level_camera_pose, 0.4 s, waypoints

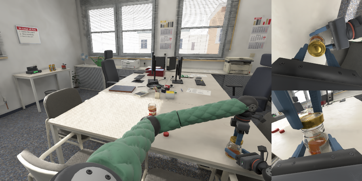R 553 569 626, -17 18 97, 98 1 17, 67. L 554 493 623, 0 100 1, -45 1 -89, 58. Camera 612, 0 32 95, 100 1 0
R638642407483518597598501517067 L639623406500600501455501411058

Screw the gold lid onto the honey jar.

R638642407483518597598500517057 L638625406500600500455500411048
